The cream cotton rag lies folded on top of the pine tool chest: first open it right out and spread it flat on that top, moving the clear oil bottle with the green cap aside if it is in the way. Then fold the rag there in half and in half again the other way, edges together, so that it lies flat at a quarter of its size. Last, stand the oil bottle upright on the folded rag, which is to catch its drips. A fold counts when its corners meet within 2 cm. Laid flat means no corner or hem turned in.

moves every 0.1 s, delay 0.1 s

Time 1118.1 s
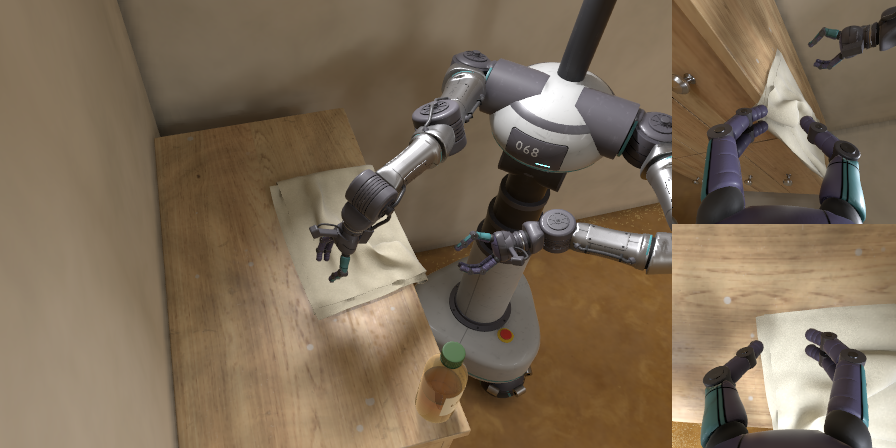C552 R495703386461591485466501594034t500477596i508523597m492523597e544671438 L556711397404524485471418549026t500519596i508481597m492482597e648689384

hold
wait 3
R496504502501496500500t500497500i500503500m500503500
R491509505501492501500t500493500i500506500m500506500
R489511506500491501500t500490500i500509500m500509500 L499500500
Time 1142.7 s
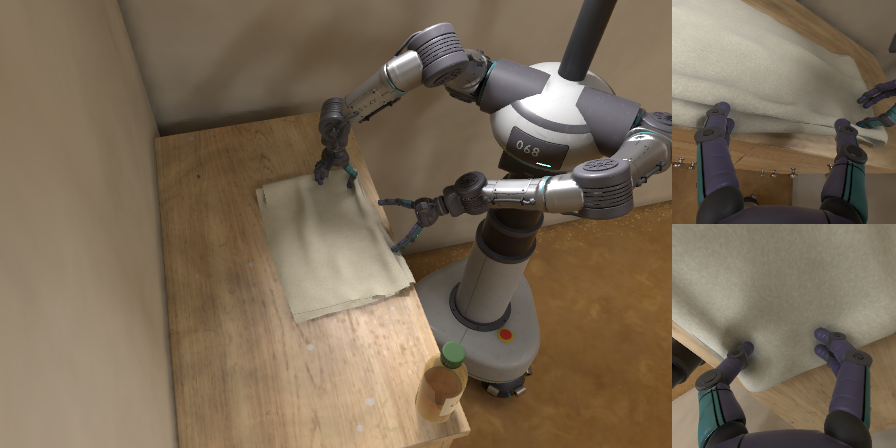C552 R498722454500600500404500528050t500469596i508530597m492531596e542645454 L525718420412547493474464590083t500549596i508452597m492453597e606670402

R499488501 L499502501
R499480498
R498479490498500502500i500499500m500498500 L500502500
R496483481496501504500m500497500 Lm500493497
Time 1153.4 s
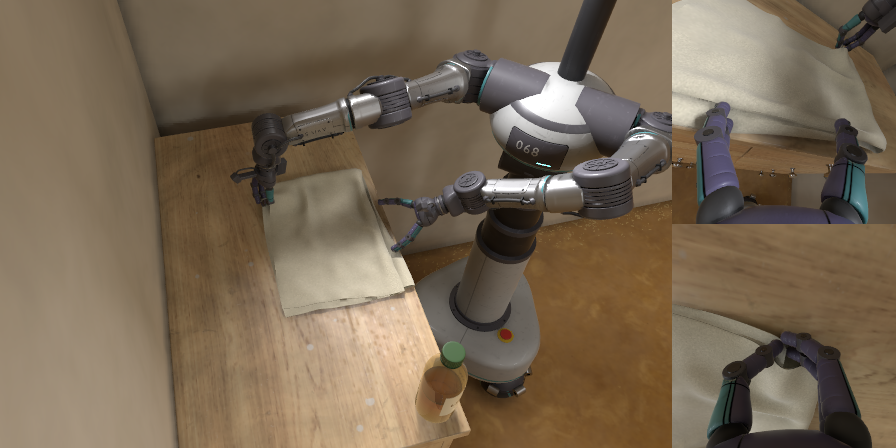C552 R462719437483598495447495585001t500493595i508504596m492506597e522671455 L525718421412547493474464589083t500549596i508452597m492452597e606670402

Rt500499501
Rt500502499i500498499m500498499
Rt500512494i500490495m500491495 Lm500495497
Rt500521486i500483490m500483490
Rt500523482i500482488m500480488
R500499500
R503496500i500488492m500480488
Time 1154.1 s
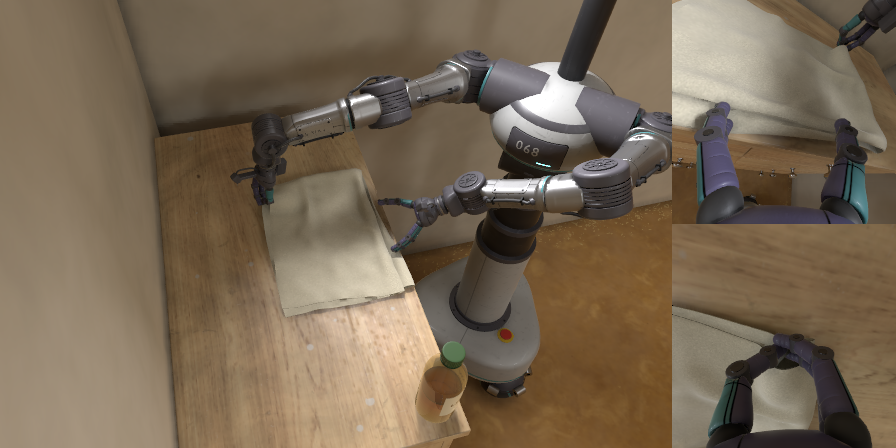C552 R462719437483598495447495585000t500499593i508495592m492504595e522671455 L525718421412547493474464589083t500549596i508452597m492452596e606670402

R505493501t500519484i500493495
R507492501t500518485i500494496
R506493502
R503496501t500518485 Lm500495499
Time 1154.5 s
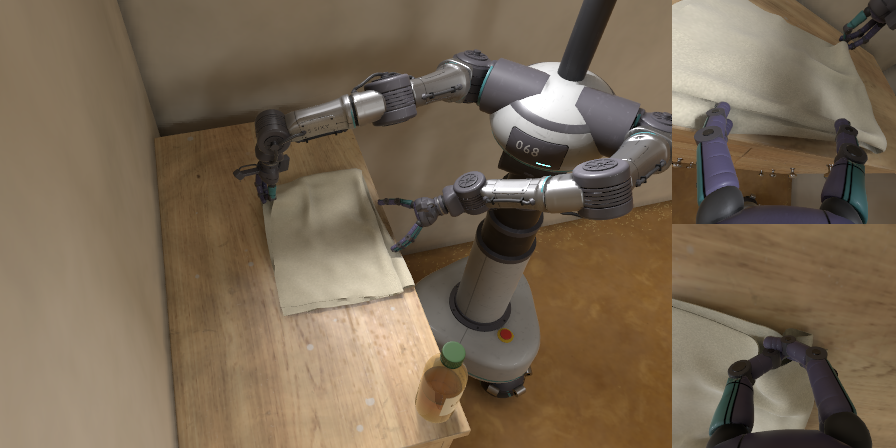C552 R464716438483598495447495585000t500501592i508490589m492504595e525667453 L525718421412547493474464589083t500549596i508452597m492452596e606670402

hold
hold
hold
R498500503
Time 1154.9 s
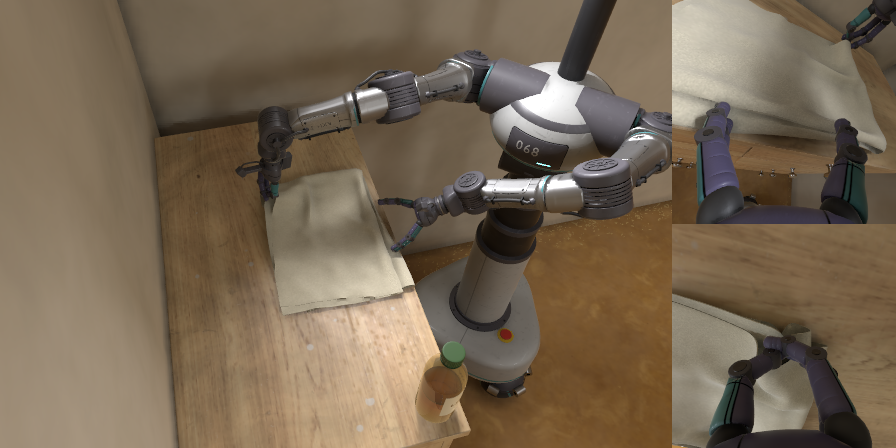C552 R464715438483598495447495585000t500501592i508490589m492505595e525666453 L525718421412547493474464589083t500549596i508452597m492452597e606670402

R497500507
R496499508
R496499508
R497500505 Lm500494497
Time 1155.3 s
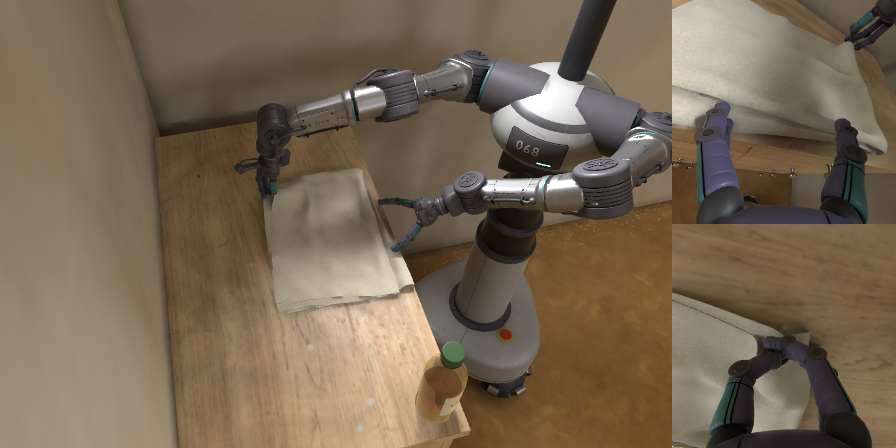C552 R463715441483598495447495585000t500501592i508490589m492505595e524666455 L525718421412547493474464589083t500549596i508452597m492452597e606670402

hold
hold
hold
R499507498
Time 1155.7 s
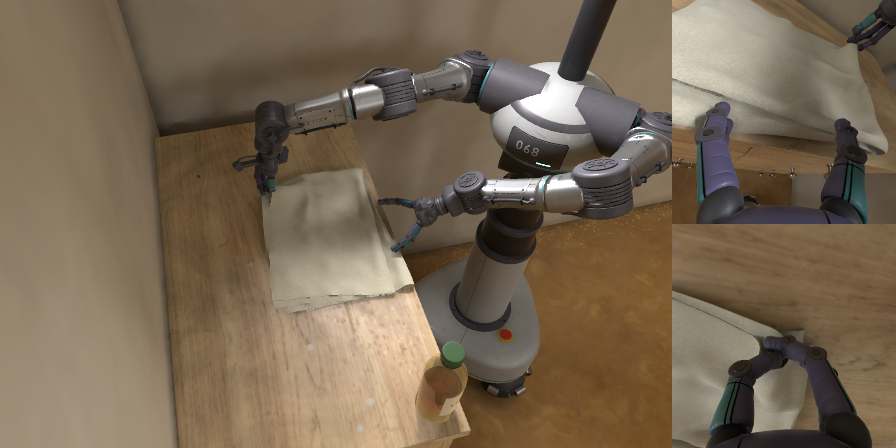C552 R462715442483598495447495585000t500501592i508490589m492505595e524666455 L525718421412547493474464589083t500549596i508452597m492452597e606670402

R498513496
R498515495
R498514495
R499509497
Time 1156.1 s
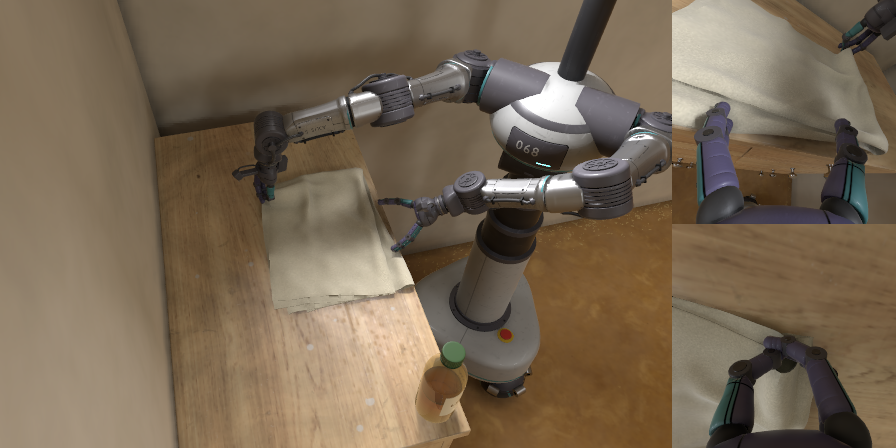C552 R462720440483599495447495585000t500501592i508490589m492505595e522669455 L525718421412547493474464589083t500549596i508452597m492452597e606670402

hold
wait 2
Rt500514489i500497498m500483490
Rt500498500i500513506m500499499
Rt500476504i500531508m500518502
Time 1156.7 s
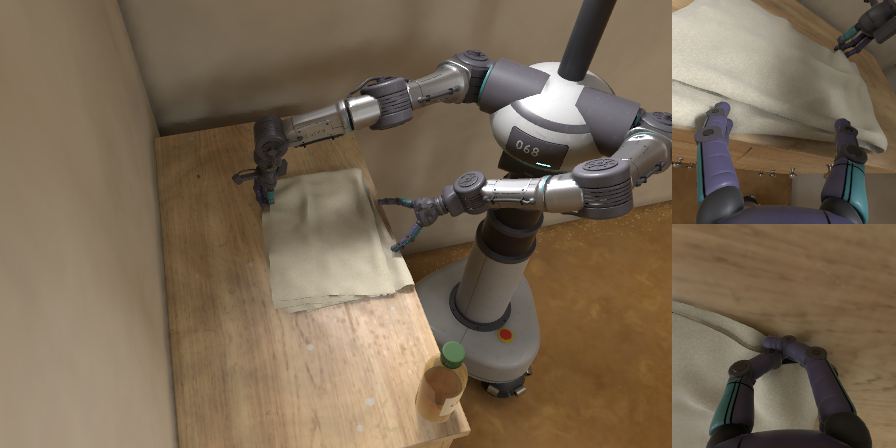C552 R462722439483598495447495585000t500501592i508491590m492505595e522671455 L525718421412547493474464589083t500549596i508452597m492452597e606670402

Rt500470504i500534506m500525501
Rt500468503m500525500
Rt500483500i500518500m500514499
Rt500494500m500506500
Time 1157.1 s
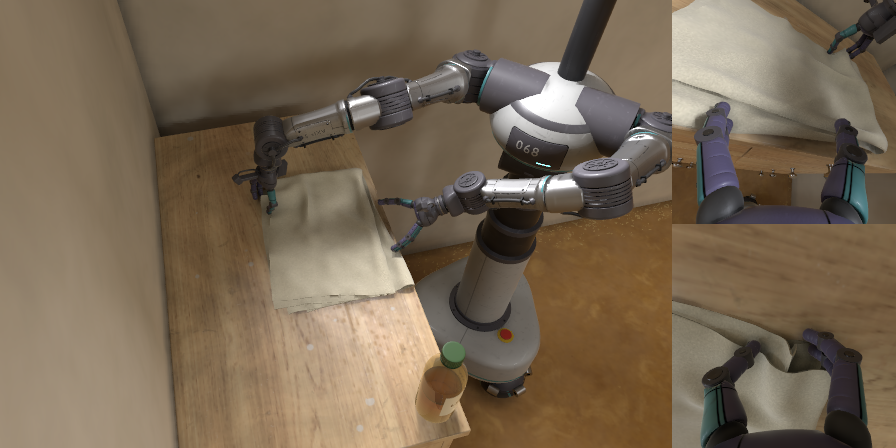C552 R462722439483598495447495585043t500472596i508523597m492528597e522671455 L525718421412547493474464589083t500549596i508452597m492452597e606670402

Rm500501500
hold
hold
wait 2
R500495500
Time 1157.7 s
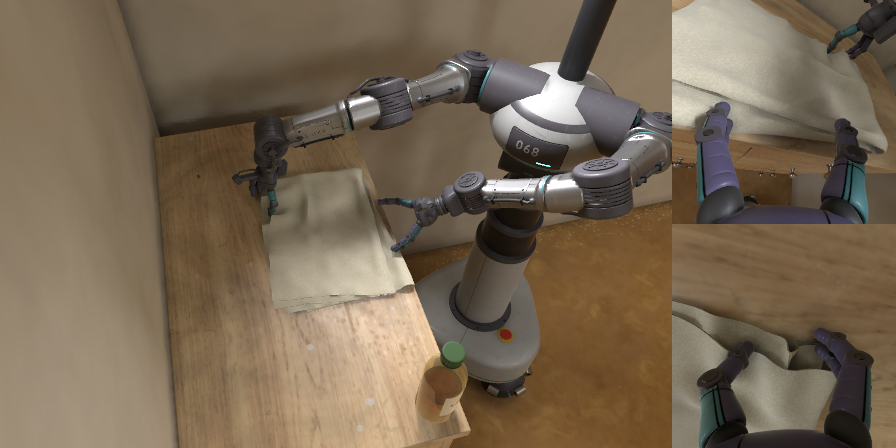C552 R462722439483598495447495585050t500469596i508530597m492531597e522671455 L525718421412547493474464589083t500549596i508452597m492452597e606670402

R500486500
R500480499
R500479499 Lm500495497
R501481496500498501500
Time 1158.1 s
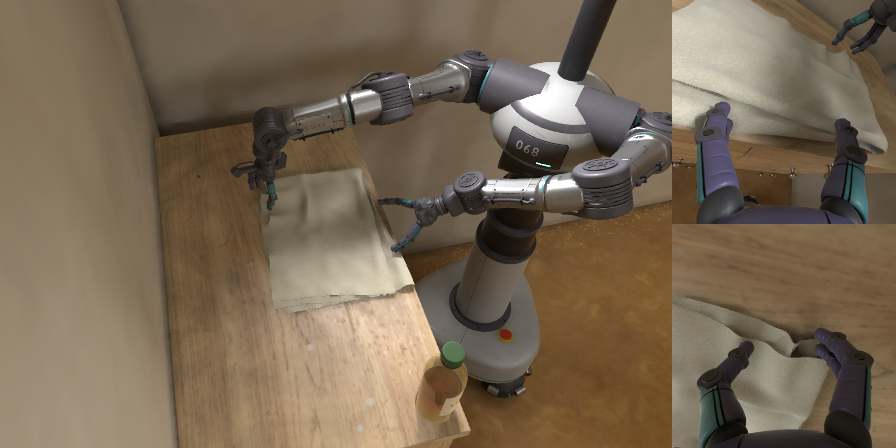C552 R462716439483598495447495585050t500469596i508530597m492531597e522669455 L525718421412547493474464589083t500549596i508452597m492452597e606670402

R503485490499496503500
R507489480498494505500
R511494471497491507500
R513498464496489510500 Lm500495499
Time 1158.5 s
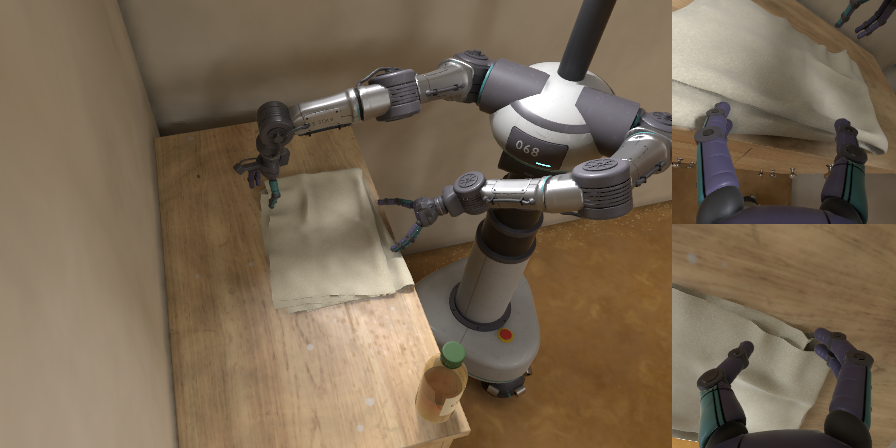C552 R464710433478597492441494581050t500469596i508530597m492531597e525665454 L525718421412547493474464589083t500549596i508452597m492452596e606670402

R514499461495488511500
R515500460495488511500 L500496500
R515501460496487511500e518497488 L500486499
R515500460496487511500 L498481495m500499500
